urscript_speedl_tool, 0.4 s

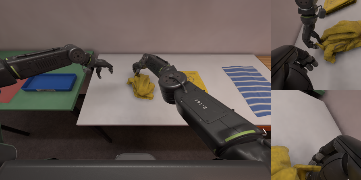R 9 575 565, 0 100 0, -63 0 78, 9, tips 13 29 105, 18 49 106, 3 51 105, -10 52 102, -24 53 92. L -174 452 433, 0 100 0, -79 0 -61, 59, tips 13 -4 105, 18 -75 106, 3 -76 105, -10 -76 102, -24 -78 90. Base. Head 0 54. Camera 1453, 0 82 58, 100 0 0

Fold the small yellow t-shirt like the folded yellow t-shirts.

speedl(in_tool([0.000, 0.000, 0.000, 0.00, 0.00, 0.00]), a=5) # right
rq_move(255) # right
set_thumb([0.000, 0.019, 0.000]) # right
set_index([0.000, -0.020, -0.001]) # right
set_middle([0.000, -0.015, 0.000]) # right
set_ring([0.000, -0.019, 0.000]) # right
set_little([0.000, -0.013, 0.000]) # right
speedl(in_tool([0.000, 0.000, 0.000, 0.00, 0.00, 0.00]), a=5) # left
rq_move(67) # left
set_thumb([0.000, 0.000, 0.000]) # left
set_index([0.000, 0.000, 0.000]) # left
set_middle([0.000, 0.000, 0.000]) # left
set_ring([0.000, 0.000, 0.000]) # left
set_little([0.000, 0.000, 0.000]) # left
set_base([0.000, 0.000, 0.000])
set_head([0.00, 0.00])
